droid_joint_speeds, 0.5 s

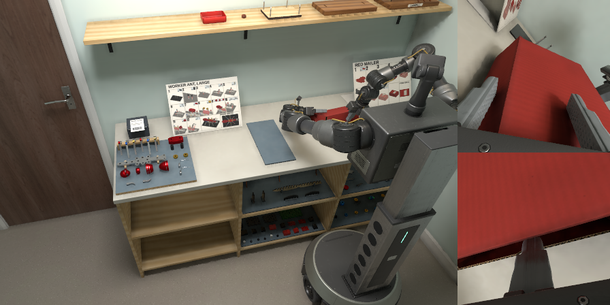R joints 108 17 -121 114 -50 -9 7, 519 -92 916, 26 18 -95, -4 -98 -20, 0. L joints 67 14 -105 39 17 66 -62, 650 10 895, -10 -99 -11, -78 1 63, 80. Torso joints 716. Base. Camera -801 983 2037, 72 -20 -66, -27 -96 0

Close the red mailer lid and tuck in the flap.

[-0.03, 0.00, -0.01, -0.01, 0.01, -0.03, -0.01, 1.00, 0.01, 0.02, -0.07, 0.06, 0.08, -0.06, -0.11, 0.27, 0.000, 0.000, 0.000, 0.000]
